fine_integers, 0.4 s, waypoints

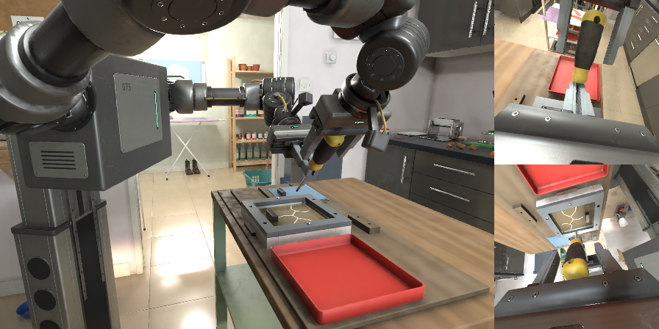R 552 -132 1117, -28 62 -73, -91 -42 0, 66. L 533 -89 1071, 36 -76 -54, -91 -42 0, 5. Base. Camera 474 -670 1216, -12 97 -23, 99 12 0
55171,-13202,111670,-21898,14066,8640,6590,53301,-8920,107077,20047,-12856,10988,497,0,0,0

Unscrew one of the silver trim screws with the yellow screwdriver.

55185,-13155,111622,-21886,14055,8640,2590,53287,-8938,107109,20038,-12854,10997,27,0,-2,2
